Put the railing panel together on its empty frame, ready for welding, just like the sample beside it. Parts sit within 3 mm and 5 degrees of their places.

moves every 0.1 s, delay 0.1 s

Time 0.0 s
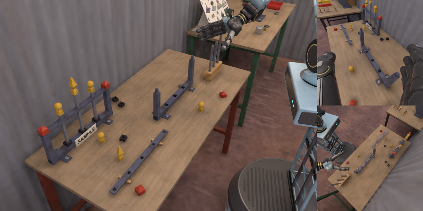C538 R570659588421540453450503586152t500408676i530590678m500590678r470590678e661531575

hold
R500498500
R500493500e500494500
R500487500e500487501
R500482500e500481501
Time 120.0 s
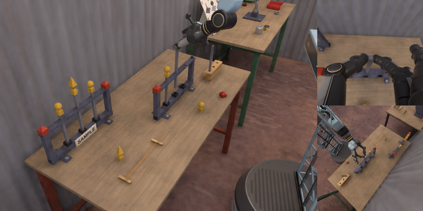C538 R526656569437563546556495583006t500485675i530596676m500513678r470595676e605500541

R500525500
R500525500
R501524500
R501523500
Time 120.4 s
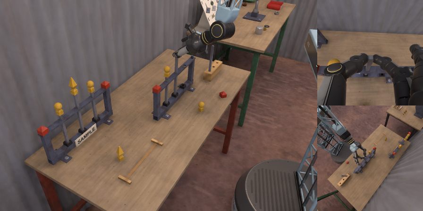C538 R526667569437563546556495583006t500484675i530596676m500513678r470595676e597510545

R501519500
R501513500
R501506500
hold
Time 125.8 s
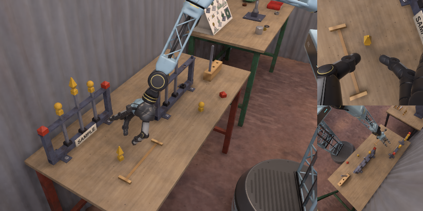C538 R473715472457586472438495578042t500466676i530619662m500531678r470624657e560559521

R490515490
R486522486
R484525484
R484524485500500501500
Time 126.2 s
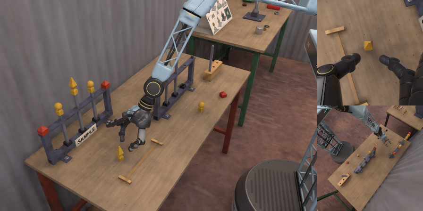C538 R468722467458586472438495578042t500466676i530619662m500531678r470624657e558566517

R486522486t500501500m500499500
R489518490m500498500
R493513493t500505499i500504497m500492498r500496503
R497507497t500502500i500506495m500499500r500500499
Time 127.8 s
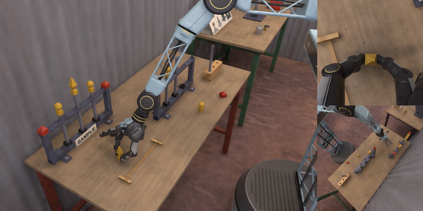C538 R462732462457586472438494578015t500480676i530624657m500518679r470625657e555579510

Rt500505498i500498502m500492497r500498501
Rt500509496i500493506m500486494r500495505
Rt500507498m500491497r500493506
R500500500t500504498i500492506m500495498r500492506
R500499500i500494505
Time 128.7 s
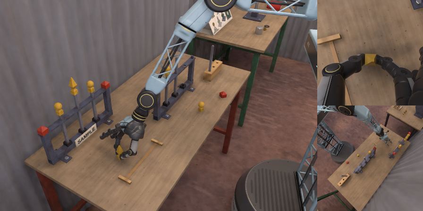C538 R462729462457586472438494578010t500482675i530611667m500515677r470613666e555577510

R500486501i500493504m500493498r500492505
Rt500505498i500494504m500492497r500492505
R500500500t500507498i500492504m500490496r500492505
Rt500508497i500492504m500489495r500492504
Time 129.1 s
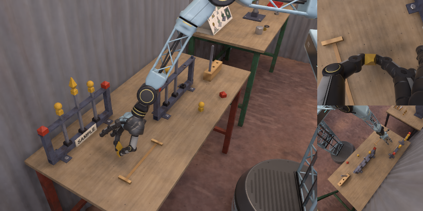C538 R462725462457586472438494578009t500482675i530606671m500515677r470605671e556572510

R501498501t500508497i500494503m500487495
R503490505500501500500t500510497i500495502m500485494
R507481510500502500500t500510496r500497501
R511470516500505500500i500497501
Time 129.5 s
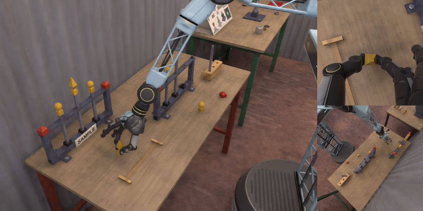C538 R463722463457586473439494579008t500483675i530597675m500514677r470598675e556571510

R514463521500508500500
R515458523500510500500
R517456524500511499500
R517455524500512499500
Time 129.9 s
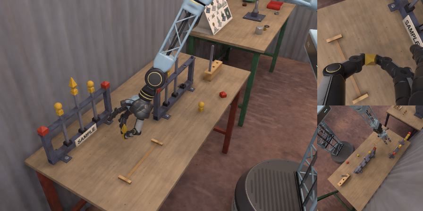C538 R469706472453586478449494586008t500483675i530595676m500514677r470596676e561553512

R517455524500513499500i500499501m500484493r500499501
R517456525500514499500
R518457526500514499500
R520460529501515500500
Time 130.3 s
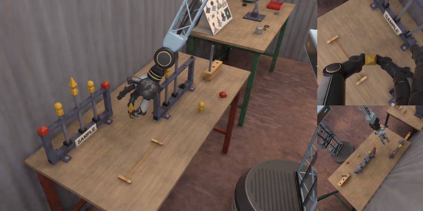C538 R476687483450586487467495594008t500483675i530595676m500514677r470595676e569532510

R522463532501516500500
R524467534500516499500
R525471537500516499500
R526476540500516499500
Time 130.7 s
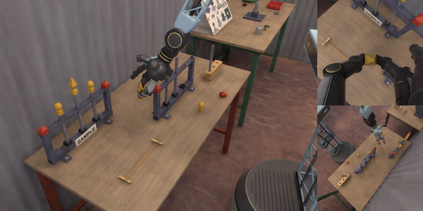C538 R486672498449586499490495599008t500483675i530595676m500514677r470595676e580515505

R527481541500516499500
R528486543501516499500e516483489
R529490544501516499500e513486490
R529492543500515499500e511488495
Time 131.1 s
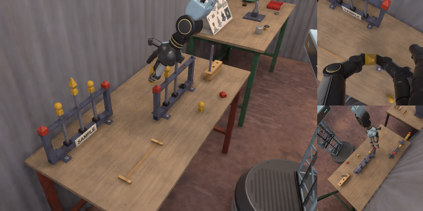C538 R498664517450586511513495599008t500483675i530595676m500514677r470595676e589505503

R529494544500514500500
R528494545501514500500
R529496545501514499500
R529496544500513499500
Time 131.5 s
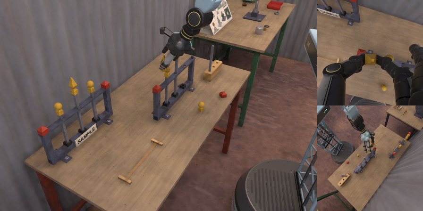C538 R510661536454586521534495594008t500483675i530595676m500514677r470595676e594500505

R529497545500512499500
R528499544500511499500
R525499539501509500500
R521499532501506500500
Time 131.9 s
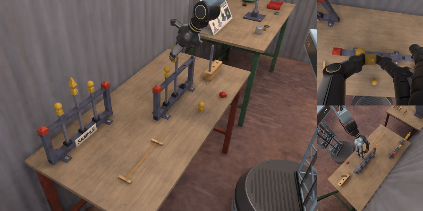C538 R522661555459586529550495587008t500483675i530595676m500514677r470595676e598497511

R518499527
R513500520500501500500
R509500514
R505500506
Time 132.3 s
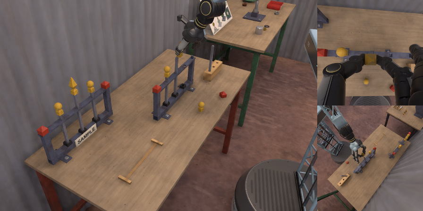C538 R529660565460586530553495585008t500483675i530595676m500514677r470595676e601496520

hold
hold
hold
R499500501
R497500502500501499500
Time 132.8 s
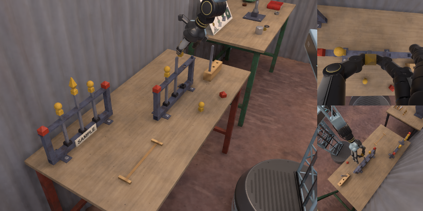C538 R530661566460586531553495585008t500483675i530595676m500514677r470595676e602496522

R496501503
R495501502
R496501503
R496501503
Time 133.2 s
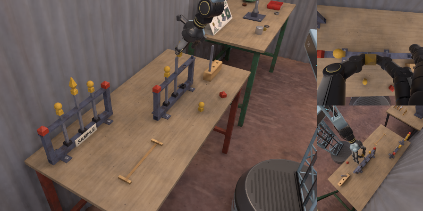C538 R528661567461587531554494584008t500483675i530595676m500514677r470595676e600497521

R496502503500501500500
R496503503
R497503502
R498504502
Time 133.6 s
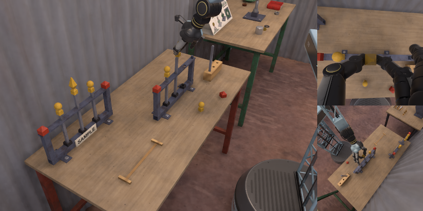C538 R527662569461587531554494584008t500483675i530595676m500514677r470595676e599498521

R498504501
R499505500
R500505500
R501505500
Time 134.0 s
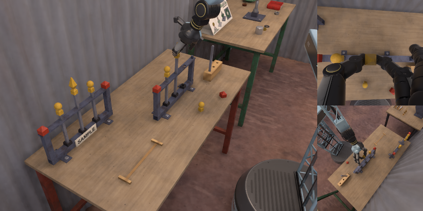C538 R526664569461587531554494584008t500483675i530595676m500514677r470595676e597500522

R500505500
R500505500
R500505500
R501505500
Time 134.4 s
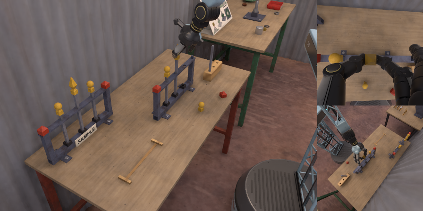C538 R526667569461587531554494584008t500483675i530595676m500514677r470595676e596502523

R501505500
R500505500
R500506500
R500500500
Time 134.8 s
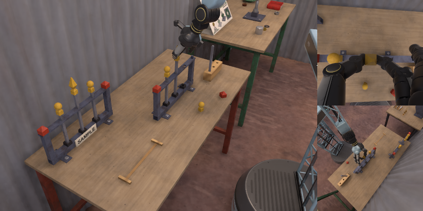C538 R526668569461586531554494584007t500484675i530595676m500514677r470595676e595503525

hold
hold
hold
hold
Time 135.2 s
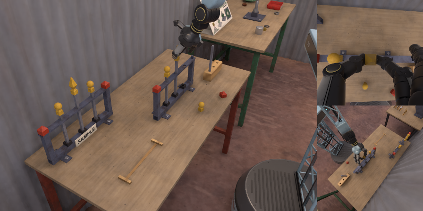C538 R526668569461587531554494584008t500483675i530595676m500514677r470595676e595502524

hold
Rt500508498m500486495
Rt500503499m500494498
R500500500t500500499m500500499
Rt500499500m500501500
R500500500
Rt500499500m500501500
Rt500497500m500502500
Rt500493500i500507497m500506500r500507497
Rt500488500i500517491m500510500r500517491
Rt500488500i500522486m500511500r500517490
